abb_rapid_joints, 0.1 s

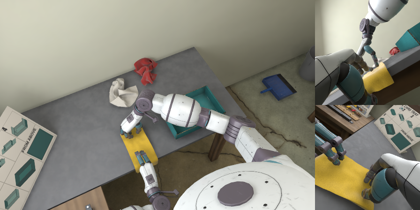R joints 63 25 -51 86 68 -72 -45, 699 -8 762, -1 -7 -100, 9 99 -7, 19, tips 22 39 154, 30 77 155, 6 78 155. L joints 56 38 -99 112 -60 -83 107, 543 23 737, 76 -7 -64, -64 6 -77, 78, tips 21 -9 153, 30 -107 155, 6 -107 155. Torso joints 482. Base. Camera 112 144 2007, 46 -24 -85, -51 -86 -4
T_ROB_R: MoveAbsJ [63.5,24.9,-50.7,85.8,68.1,-72.4,-44.6], vmax, fine, tool0;
T_ROB_R: g_MoveTo 18.7;
T_ROB_R: Set_thumb [21.6,38.5,153.6];
T_ROB_R: Set_index [30.0,77.4,154.6];
T_ROB_R: Set_middle [5.8,77.9,154.5];
T_ROB_L: MoveAbsJ [56.3,38.0,-99.1,112.5,-59.9,-82.8,107.1], vmax, fine, tool0;
T_ROB_L: g_MoveTo 77.5;
T_ROB_L: Set_thumb [21.2,-9.0,153.4];
T_ROB_L: Set_index [29.6,-107.4,154.8];
T_ROB_L: Set_middle [5.6,-106.6,154.6];
Set_torso [482.1];
Set_base [0.0,0.0,0.0];

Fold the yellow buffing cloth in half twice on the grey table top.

T_ROB_R: MoveAbsJ [63.5,24.9,-50.8,85.7,68.0,-72.4,-44.7], vmax, fine, tool0;
T_ROB_R: g_MoveTo 19.1;
T_ROB_R: Set_thumb [21.8,38.7,153.7];
T_ROB_R: Set_index [29.0,78.4,154.6];
T_ROB_R: Set_middle [5.9,78.1,154.6];
T_ROB_L: MoveAbsJ [56.0,38.2,-99.2,113.0,-60.3,-83.1,106.8], vmax, fine, tool0;
T_ROB_L: g_MoveTo 69.7;
T_ROB_L: Set_thumb [21.2,-13.0,153.4];
T_ROB_L: Set_index [29.6,-102.4,154.8];
T_ROB_L: Set_middle [5.6,-101.6,154.6];
Set_base [-0.1,0.0,0.0];
